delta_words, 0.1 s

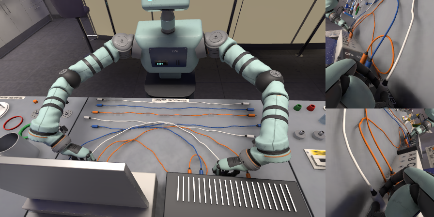R -331 597 238, -3 94 -35, 100 0 -9, 3, tips 15 27 91, 15 49 91, 5 37 53. L 178 596 186, -4 96 -28, 99 0 -14, 2, tips 17 -28 90, 15 -48 91, 5 -37 53. Base. Camera 634, -4 75 65, 100 6 0

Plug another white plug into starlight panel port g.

R down 1 near 1 tipaway 0 close 3t500505498i500495498m500500500 L left 1 down 1 near 4 tipaway 0 close 2t500487493i503514491m500500500 B500500500
